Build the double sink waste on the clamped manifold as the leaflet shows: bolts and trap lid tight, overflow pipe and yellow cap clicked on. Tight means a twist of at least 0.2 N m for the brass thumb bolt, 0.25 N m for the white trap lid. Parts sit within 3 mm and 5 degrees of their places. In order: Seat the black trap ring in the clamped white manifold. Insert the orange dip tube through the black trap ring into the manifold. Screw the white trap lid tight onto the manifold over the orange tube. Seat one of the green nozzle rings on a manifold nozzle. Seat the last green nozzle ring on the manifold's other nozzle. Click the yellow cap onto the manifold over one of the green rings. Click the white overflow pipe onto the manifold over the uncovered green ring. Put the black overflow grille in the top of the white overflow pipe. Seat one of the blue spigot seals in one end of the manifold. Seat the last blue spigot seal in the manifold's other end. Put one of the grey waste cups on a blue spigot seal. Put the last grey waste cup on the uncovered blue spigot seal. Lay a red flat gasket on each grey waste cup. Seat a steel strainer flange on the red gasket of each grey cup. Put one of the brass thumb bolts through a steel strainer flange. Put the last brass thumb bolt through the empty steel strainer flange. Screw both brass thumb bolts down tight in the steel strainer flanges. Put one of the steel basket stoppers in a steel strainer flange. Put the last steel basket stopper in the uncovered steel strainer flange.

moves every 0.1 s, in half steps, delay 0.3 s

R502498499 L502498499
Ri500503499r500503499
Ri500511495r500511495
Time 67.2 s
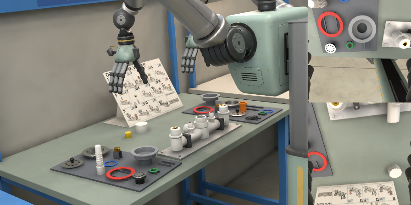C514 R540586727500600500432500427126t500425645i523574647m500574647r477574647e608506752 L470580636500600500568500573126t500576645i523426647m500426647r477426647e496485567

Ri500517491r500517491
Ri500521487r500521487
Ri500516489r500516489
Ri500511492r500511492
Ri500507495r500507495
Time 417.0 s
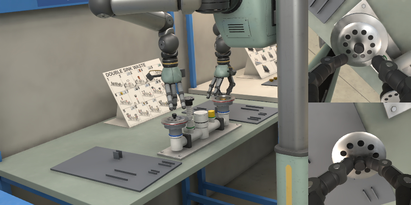C514 R569624758500600500411500454012t500484644i523588641m500514646r477581644e631513771 L508607657500600500489500599031t500526645i523398629m500477647r477397629e457506615

R471440422501502498500
R495454411501502498500
R515470406500502500500t500513495m500480491r500499500
R531494411
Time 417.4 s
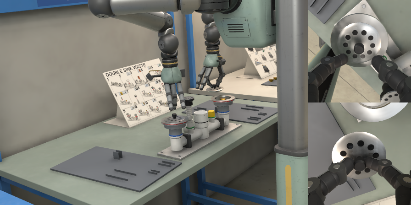C514 R559609744500600500410500455012t500484644i523588641m500514646r477579645e619507772 L508607657500600500489500599031t500526645i523398629m500477647r477397629e457506615

R536518427500502500500r500499500e475518499
R526534454e480524498
R510536480498500499500e488520499
R504524493
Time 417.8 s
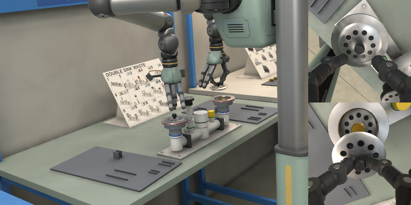C514 R564608726500600501410500457012t500484644i523588641m500514646r477578645e613508771 L508607657500600500489500599031t500526645i523398629m500477647r477397629e457506615

hold
hold
hold
hold
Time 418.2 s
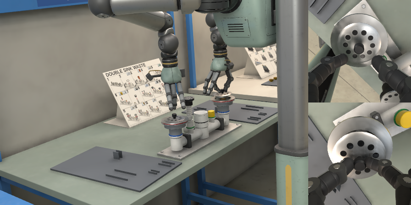C514 R565613724500600500410500457012t500484644i523588641m500514646r477577645e611511771 L508607657500600500489500599031t500526645i523398629m500477647r477397629e457506615

hold
R501502496499500504500
R502504492496500505500
R502506492
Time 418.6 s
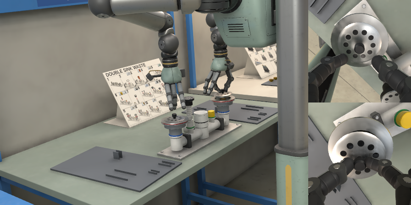C514 R565613724500600500410500457012t500484644i523588641m500514646r477577645e611511771 L508607657500600500489500599031t500526645i523398629m500477647r477397629e457506615

R503504497
R501502496
hold
R501498498
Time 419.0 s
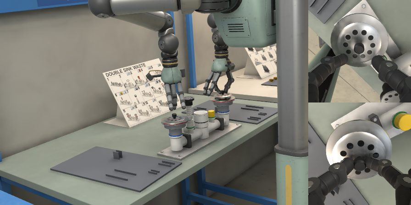C514 R565614723498600498410497457012t500484644i523588641m500514646r477577645e614513771 L508607657500600500489500599031t500526645i523398629m500477647r477397629e457506615

hold
hold
hold
hold
hold
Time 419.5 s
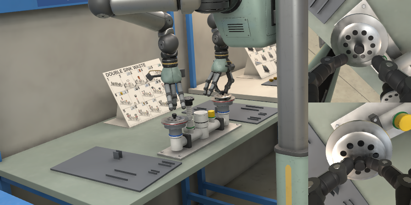C514 R565614723498600498410497457012t500484644i523588641m500514646r477577645e614513771 L508607657500600500489500599031t500526645i523398629m500477647r477397629e457506615

R502500499
hold
hold
R501498496
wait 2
R502500499
R502506499
R502510499
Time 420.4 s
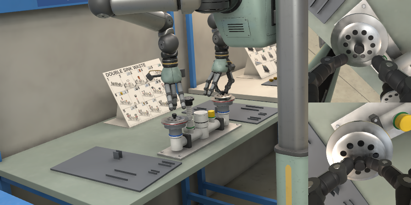C514 R566615723498600498410497457012t500484644i523588641m500514646r477577645e614513771 L508607657500600500489500599031t500526645i523398629m500477647r477397629e457506615

R502508499
R503506497
hold
R505502497m500479490
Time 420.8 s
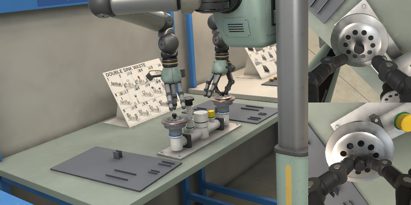C514 R565616723498600498410497457012t500485644i523588641m500514646r477577645e614514771 L508607657500600500489500599031t500526645i523398629m500477647r477397629e457506615

hold
hold
R505498497t500506498m500489496
Rt500499500m500499500
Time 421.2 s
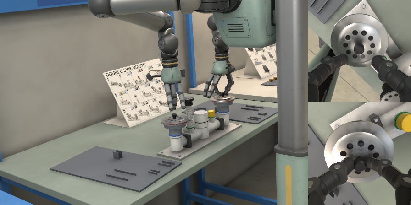C514 R565617723498600498410497457012t500485644i523588641m500514646r477577645e614514771 L508607657500600500489500599031t500526645i523398629m500477647r477397629e457506615

R506498495m500501500
Rt500499500
Rt500499500
R501496498t500498500m500500499
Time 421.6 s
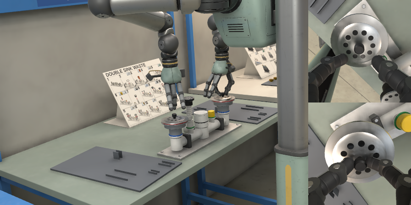C514 R566616722498600498410497457015t500484644i523588641m500516646r477577645e614514771 L508607657500600500489500599031t500526645i523398629m500477647r477397629e457506615

Rt500495500m500504500r500502499
R501492498t500492500i500506495m500508500r500512494
R501480498i500509493m500509500r500514492
R499470496i500507495m500505500r500514492
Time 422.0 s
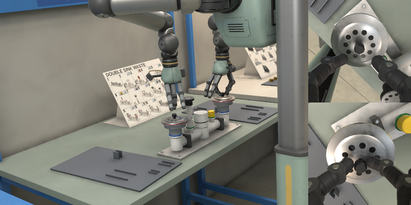C514 R566616722498600498410497457018t500482644i523588641m500517646r477578645e614514771 L508607657500600500489500599031t500526645i523398629m500477647r477397629e457506615

R501462496502500499500i500513490m500501500r500513491
R501460498504500495500i500510492r500510492
R501474498r500508494
R501492498i500504496r500505496
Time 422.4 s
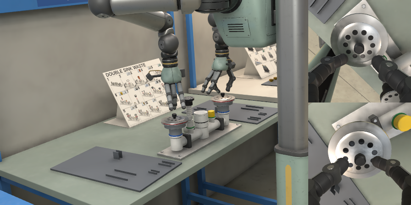C514 R566610722498600499410498457031t500475644i523595636m500525646r477594636e614511771 L508607657500600500489500599031t500526645i523398629m500477647r477397629e457506615

Ri500502498
R502498499502500501500
Ri500503497r500501499
hold
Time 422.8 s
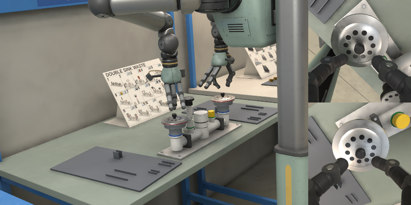C514 R566607722500600500410500457031t500475644i523600631m500524646r477602630e612509771 L508607657500600500489500599031t500526645i523398629m500477647r477397629e457506615

hold
hold
R499500496
hold
hold
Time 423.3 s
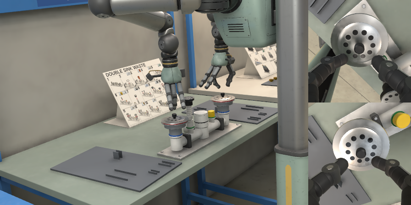C514 R566607722500600500410500457031t500475644i523600631m500524646r477601631e612509771 L508607657500600500489500599031t500526645i523398629m500477647r477397629e457506615

R501498498
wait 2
R505478510t500495501m500504501e513472500 L493482494t500503500m500496500
R513458525t500492501m500508501e531450501 L481466486t500506500m500493500
R525454549t500489500m500511500e572456503 L455460468t500510500m500490500
R537462572t500488500m500512500e599476496 L433462453t500511500m500489500
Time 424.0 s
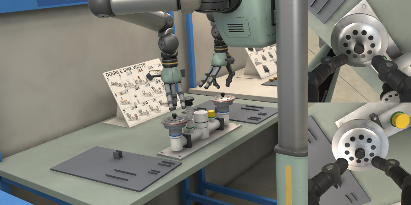C514 R566607722500600500410500457031t500475644i523600631m500524646r477601631e612506771 L508607657500600500489500599031t500526645i523398629m500477647r477397629e457505614

R541470581t500487500m500512500e609486493 L426466449t500512500m500488500
R538476576t500487500m500512500 L431472452t500512500m500488500
R527482562t500488500m500510500 L445478461t500513500m500488500
R516488544m500507500 L461488470
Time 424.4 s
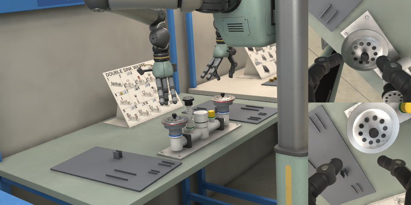C514 R572598735500600500410500457054t500464645i523600631m500536647r477601631e633500770 L496599650500600500489500599052t500535645i523398629m500466647r477397629e456499593

R508492523 L479494485
L493498494
R501498498500500500500
hold
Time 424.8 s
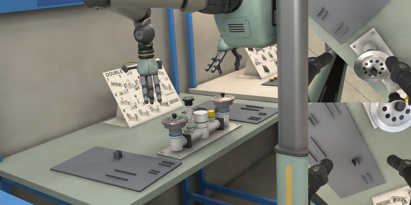C514 R577594747500600500410500457077t500452645i523600631m500547647r477601631e643500768 L485595642500600500489500599077t500548645i523398629m500453647r477397629e457498580

hold
hold
hold
hold
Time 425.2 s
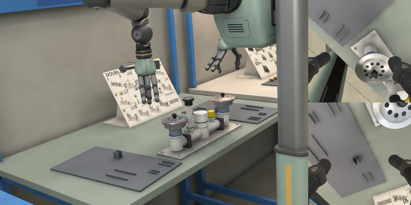C514 R577594748500600500410500457079t500451645i523600631m500548647r477601631e643500768 L485595642500600500489500599079t500549645i523398629m500452647r477397629e457498580

hold
hold
hold
hold
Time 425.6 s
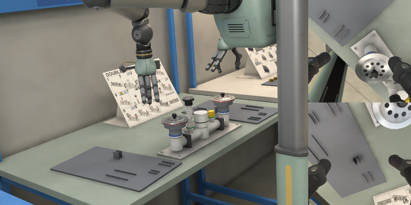C514 R577594748500600500410500457079t500451645i523600631m500548647r477601631e643500768 L485595642500600500489500599079t500549645i523398629m500452647r477397629e457498580

hold
hold
hold
hold
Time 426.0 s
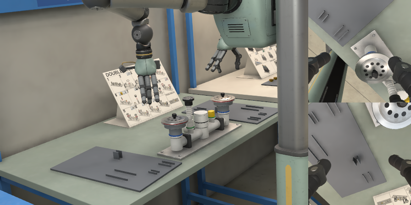C514 R577594748500600500410500457079t500451645i523600631m500548647r477601631e643500768 L485595642500600500489500599079t500549645i523398629m500452647r477397629e457498580

done
